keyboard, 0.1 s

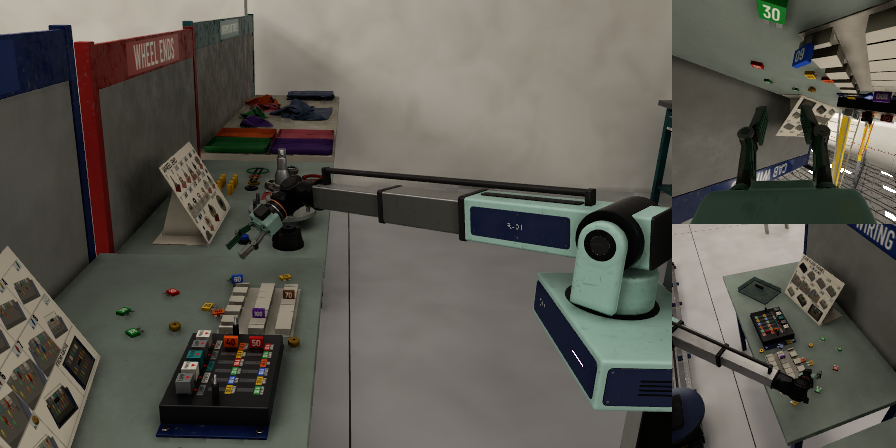R -248 615 1597, -64 53 -56, 74 24 -63, 43. Base. Camera 1578, 1 32 95, 100 -2 0

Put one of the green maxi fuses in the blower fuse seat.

> a1 f14 w6 k1 e1 l1
